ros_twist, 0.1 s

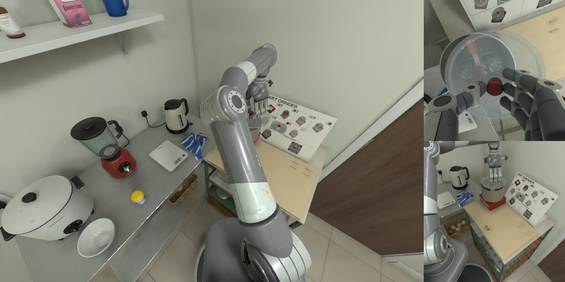R 691 -23 1207, -4 -3 -100, -82 -57 5, 28, tips 0 -26 176, 30 23 178, 0 25 179, -30 22 178. Base. Camera 17 161 1745, 64 4 -76, 6 -100 0

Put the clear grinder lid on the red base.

twist: {linear: {x: 0.051, y: 0.042, z: -0.096}, angular: {x: 0.00, y: 0.00, z: 0.00}}
gripper: {position: 0.013}
thumb: {thumb_x: 0.000, thumb_y: 0.015, thumb_z: -0.001}
index: {index_x: 0.000, index_y: 0.000, index_z: 0.000}
middle: {middle_x: 0.000, middle_y: 0.000, middle_z: 0.000}
ring: {ring_x: 0.000, ring_y: 0.000, ring_z: 0.000}
cmd_vel: {linear: {x: 0.000, y: 0.000}, angular: {z: 0.00}}
